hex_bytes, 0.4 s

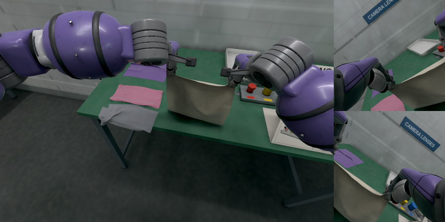R 213 313 382, 5 97 25, 20 -26 95, 0, tips 17 42 124, 25 48 125, 6 46 125, -11 43 56. L 15 298 424, 6 97 25, -21 26 -94, 0, tips 16 -41 125, 24 -47 125, 6 -48 126, -10 -43 56. Base. Head 12 50. Camera 541, 0 77 64, 100 0 0

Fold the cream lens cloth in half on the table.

80DA367D8800800800FE880080080080080080080080080080080080080E5C17D0800800800FF5800800800800800800800800800800800800800800800800800
